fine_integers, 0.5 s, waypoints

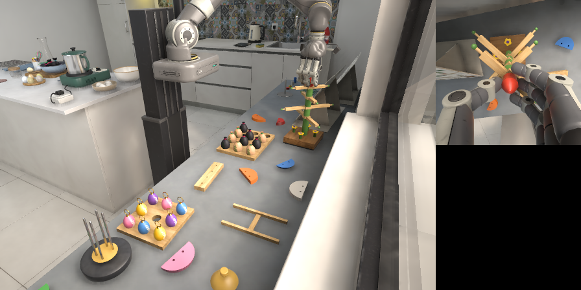R 590 215 1105, 0 0 -100, -22 -98 0, 23, tips 0 -22 175, 30 13 176, 0 24 179, -30 14 175. Base. Camera 840 -1044 1451, -45 76 -48, 87 49 -3
59014,21513,110455,31217,-3479,-25,2289,0,-2181,17529,3034,1300,17573,0,2438,17899,-3034,1377,17540,0,0,0

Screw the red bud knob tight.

59025,21524,110415,30922,-5513,-26,2102,0,-2269,17563,3034,1400,17573,0,2614,17932,-3034,1405,17543,-7,3,-1
